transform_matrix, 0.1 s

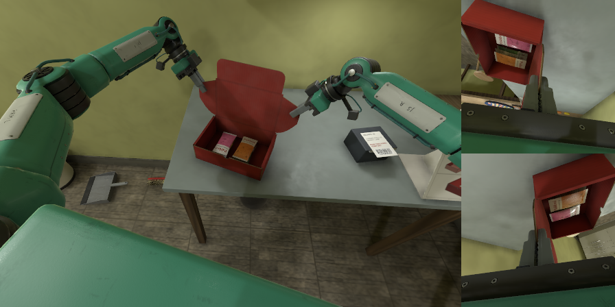R 697 -14 190, 6 58 -81, -98 20 7, 2. L 731 318 191, -8 -59 -80, 100 -3 -7, 2. Base. Head 18 51. Camera 131 24 644, 59 19 -78, 30 -95 0
right matrix: -0.201 -0.977 0.064 0.697 -0.786 0.200 0.584 -0.014 -0.584 0.067 -0.809 0.190; gripper: 0.002
left matrix: -0.019 0.997 -0.077 0.731 0.804 -0.030 -0.594 0.318 -0.594 -0.074 -0.801 0.191; gripper: 0.002
base: 0.000 0.000 0.000
head: 0.309 0.896

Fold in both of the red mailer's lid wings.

right matrix: -0.315 -0.935 0.165 0.688 -0.754 0.352 0.554 -0.011 -0.576 0.050 -0.816 0.191; gripper: 0.005
left matrix: -0.143 0.990 0.020 0.721 0.797 0.127 -0.590 0.317 -0.587 -0.068 -0.807 0.192; gripper: 0.005
